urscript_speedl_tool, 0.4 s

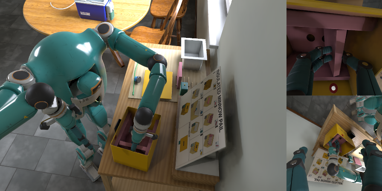R -210 719 442, 28 95 14, -46 0 89, 126, tips 0 -75 146, 12 74 147, -12 74 147. L -36 1002 527, -18 98 -2, -26 -7 -96, 13, tips 0 19 146, 12 -12 143, -12 -11 144. Base. Camera 1942, 0 77 64, 100 0 0

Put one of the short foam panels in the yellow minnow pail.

speedl(in_tool([0.000, 0.000, 0.000, 0.00, 0.00, 0.00]), a=5) # right
rq_move(0) # right
set_thumb([0.000, 0.000, 0.000]) # right
set_index([0.000, 0.000, 0.000]) # right
set_middle([0.000, 0.000, 0.000]) # right
speedl(in_tool([0.002, 0.008, 0.010, -0.02, 0.01, 0.00]), a=5) # left
rq_move(255) # left
set_thumb([0.000, -0.004, -0.003]) # left
set_index([0.000, -0.006, 0.006]) # left
set_middle([0.000, 0.007, -0.004]) # left
set_base([0.000, 0.000, 0.000])
